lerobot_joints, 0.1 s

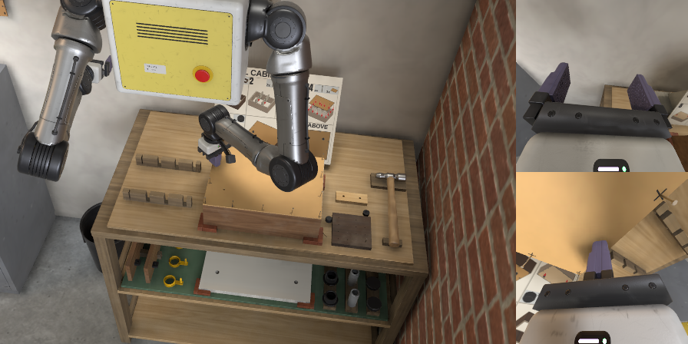R joints -22 14 -47 112 -7 -87 0, 130 -54 139, 0 0 -100, -75 66 1, 0. L joints -54 7 18 140 36 -12 158, 248 342 392, 97 5 -22, 3 -100 -8, 94. Torso joints 611. Base. Camera -1106 -267 1416, 69 4 -73, 11 -99 5
{"right_j1.pos": -22.0, "right_j2.pos": 13.6, "right_j3.pos": -47.4, "right_j4.pos": 111.9, "right_j5.pos": -7.1, "right_j6.pos": -87.2, "right_j7.pos": -0.1, "right_grip.pos": 0, "left_j1.pos": -53.8, "left_j2.pos": 6.8, "left_j3.pos": 18.5, "left_j4.pos": 140.4, "left_j5.pos": 36.0, "left_j6.pos": -11.9, "left_j7.pos": 157.5, "left_grip.pos": 100, "t1.pos": 611.0, "forward.pos": 0.0, "left.pos": 0.0, "turn_left.pos": 0.0}

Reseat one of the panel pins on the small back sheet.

{"right_j1.pos": -15.7, "right_j2.pos": 18.1, "right_j3.pos": -55.8, "right_j4.pos": 112.1, "right_j5.pos": -3.2, "right_j6.pos": -88.2, "right_j7.pos": -16.5, "right_grip.pos": 0, "left_j1.pos": -53.8, "left_j2.pos": 6.9, "left_j3.pos": 18.5, "left_j4.pos": 140.3, "left_j5.pos": 36.0, "left_j6.pos": -11.8, "left_j7.pos": 157.6, "left_grip.pos": 100, "t1.pos": 611.4, "forward.pos": 0.0, "left.pos": 0.2, "turn_left.pos": 0.0}
